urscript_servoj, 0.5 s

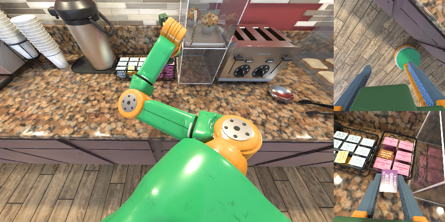R joints 78 -22 55 109 122 90 -40, 449 -372 141, 56 -39 -73, -56 -83 1, 35. L joints 134 53 -106 88 115 -111 36, 345 253 181, 0 0 -100, 0 -100 0, 80. Torso joints 784. Camera 103 -49 431, 40 -39 -83, -70 -72 0
servoj([1.3650, -0.3866, 0.9653, 1.9107, 2.1317, 1.5752, -0.7061]) # right
rq_move(145) # right
servoj([2.3370, 0.9294, -1.8465, 1.5338, 2.0142, -1.9308, 0.6232]) # left
rq_move(0) # left
set_torso([0.784])

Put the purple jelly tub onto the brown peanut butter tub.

servoj([1.4119, -0.0726, 0.8511, 1.1267, 2.1286, 1.3410, -0.0598]) # right
rq_move(149) # right
servoj([2.3384, 0.9326, -1.8462, 1.5389, 2.0153, -1.9314, 0.6259]) # left
